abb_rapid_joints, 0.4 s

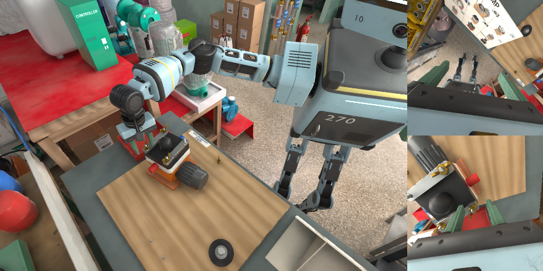R joints 1 104 13 66 105 -87 -74, 392 -705 198, 1 -1 -100, 81 -59 1, 48. L joints 150 0 -81 59 121 -115 69, 432 -20 480, 0 0 -100, 0 -100 0, 110. Torso joints 447. Base. Camera 782 -348 772, -64 -22 -74, -28 96 -3
T_ROB_R: MoveAbsJ [1.4,104.4,13.1,66.3,105.5,-87.5,-73.8], vmax, fine, tool0;
T_ROB_R: g_MoveTo 47.9;
T_ROB_L: MoveAbsJ [149.9,0.2,-81.1,58.8,120.9,-115.1,68.9], vmax, fine, tool0;
T_ROB_L: g_MoveTo 110.0;
Set_torso [447.2];
Set_base [0.0,0.0,0.0];

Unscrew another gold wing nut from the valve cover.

T_ROB_R: MoveAbsJ [-10.5,108.1,17.0,52.1,112.2,-85.9,-81.8], vmax, fine, tool0;
T_ROB_L: MoveAbsJ [149.9,0.3,-81.1,58.7,120.9,-115.1,68.7], vmax, fine, tool0;
